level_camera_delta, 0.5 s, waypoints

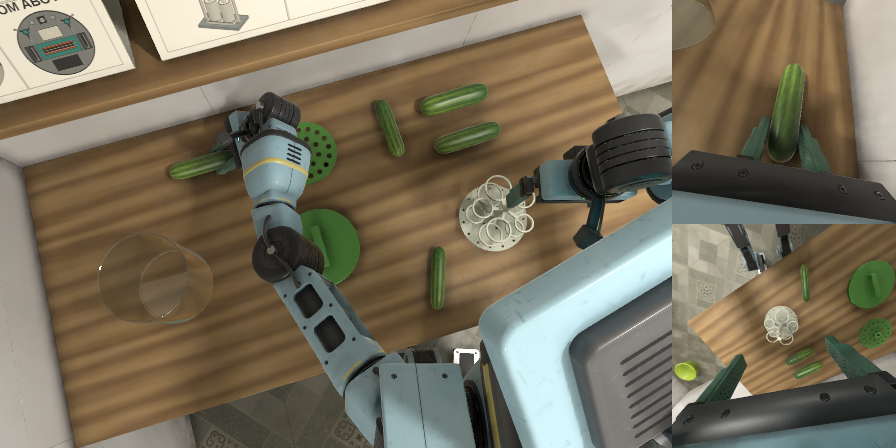R 323 746 182, 0 100 0, -100 0 0, 110. L -253 1098 358, -68 70 -21, -29 0 96, 39. Base. Camera 1118, 0 98 19, 100 0 0

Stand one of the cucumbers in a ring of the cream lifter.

L510480495500500499490 B499500500
